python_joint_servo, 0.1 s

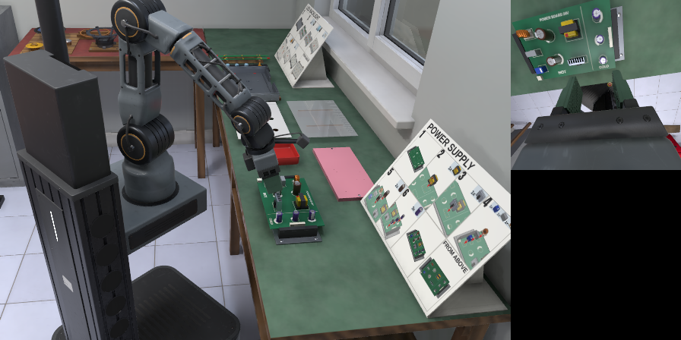R joints 73 -5 132 17 38 -46, 193 -327 147, 25 -20 -95, -63 -77 0, 50. Torso joints 402. Base. Camera -571 -924 790, 64 55 -53, 67 -74 5
arm.servo_j([1.279, -0.079, 2.300, 0.294, 0.669, -0.802])
arm.gripper.move(0.050)
torso.move(0.402)
base.move(0.000, 0.000, 0.000)

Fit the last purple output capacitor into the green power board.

finish()
